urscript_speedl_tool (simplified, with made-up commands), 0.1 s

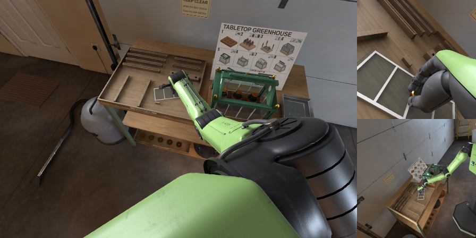R -30 730 593, 0 100 -1, -15 1 99, 6, tips 15 35 124, 24 56 126, 6 56 125, -10 39 62. Base. Camera 756, 0 87 49, 100 0 0

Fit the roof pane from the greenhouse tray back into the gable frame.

speedl(in_tool([0.000, -0.003, -0.151, -0.01, -0.01, 0.10]), a=5)
rq_move(255)
set_thumb([0.000, 0.000, 0.000])
set_index([0.000, 0.000, 0.000])
set_middle([0.000, 0.000, 0.000])
set_ring([0.000, 0.000, 0.000])
set_base([0.000, 0.000, 0.00])
